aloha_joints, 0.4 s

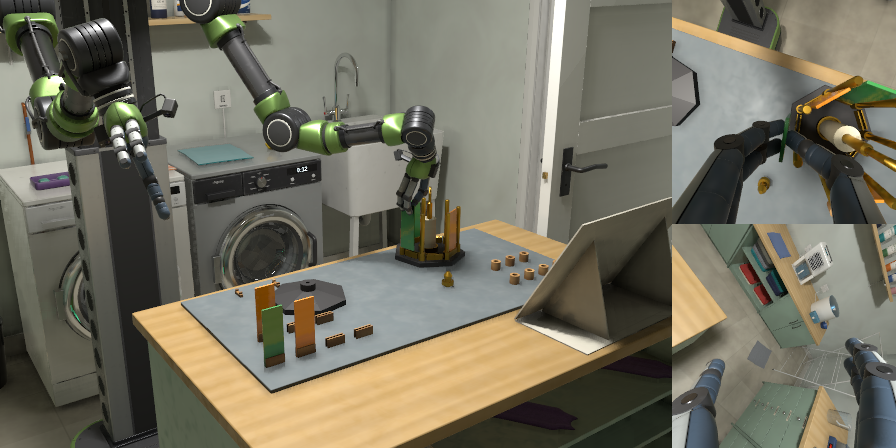R joints 2 51 74 15 -107 23, 845 -224 1294, 80 -4 -59, 53 -41 74, 126, tips 0 -75 146, 12 74 147, -12 74 147. L joints 34 27 75 -37 -99 -123, 465 559 1018, -23 -17 -96, -25 96 -10, 0, tips 0 9 144, 12 -6 147, -12 -7 146. Torso joints 787. Base. Camera 1840 -537 1573, -80 51 -32, 54 84 -2
[0.597, 0.466, 1.302, -0.650, -1.733, -2.139, 0.00, 0.000, 0.009, 0.144, 0.012, -0.006, 0.147, -0.012, -0.007, 0.146, 0.040, 0.883, 1.284, 0.263, -1.873, 0.401, 1.00, 0.000, -0.075, 0.146, 0.012, 0.074, 0.147, -0.012, 0.074, 0.147, 0.787, 0.000, 0.000, 0.000]

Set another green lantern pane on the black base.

[0.628, 0.491, 1.238, -0.641, -1.691, -2.132, 0.00, 0.000, -0.010, 0.135, 0.012, 0.012, 0.138, -0.012, 0.008, 0.139, 0.040, 0.883, 1.284, 0.262, -1.873, 0.401, 1.00, 0.000, -0.075, 0.146, 0.012, 0.074, 0.147, -0.012, 0.074, 0.147, 0.787, 0.000, 0.000, 0.000]
